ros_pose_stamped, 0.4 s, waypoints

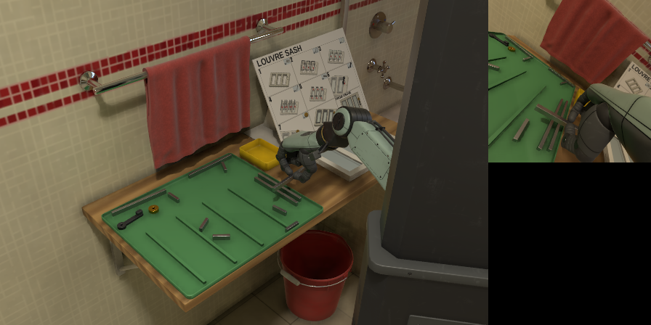R 411 277 63, 6 9 -99, 62 77 11, 0, tips 22 45 128, 25 67 130, 8 54 76, -13 52 67. Base. Camera -695 205 832, 82 15 -55, 18 -98 0
pose: {position: {x: 0.4108, y: 0.2770, z: 0.0632}, orientation: {x: 0.332, y: 0.942, z: 0.053, w: 0.014}}
gripper: {position: 0.0000}
thumb: {thumb_x: 0.0224, thumb_y: 0.0451, thumb_z: 0.1283}
index: {index_x: 0.0249, index_y: 0.0674, index_z: 0.1304}
middle: {middle_x: 0.0082, middle_y: 0.0537, middle_z: 0.0758}
ring: {ring_x: -0.0135, ring_y: 0.0516, ring_z: 0.0672}
base: {forward: 0.0000, left: 0.0000, turn_left: 0.000}

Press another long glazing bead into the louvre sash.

pose: {position: {x: 0.4656, y: 0.2409, z: 0.0636}, orientation: {x: 0.473, y: 0.880, z: 0.046, w: 0.025}}
thumb: {thumb_x: 0.0231, thumb_y: 0.0490, thumb_z: 0.1262}
index: {index_x: 0.0256, index_y: 0.0638, index_z: 0.1283}
middle: {middle_x: 0.0082, middle_y: 0.0529, middle_z: 0.0764}
ring: {ring_x: -0.0134, ring_y: 0.0508, ring_z: 0.0678}
base: {forward: 0.0002, left: 0.0000, turn_left: -0.001}
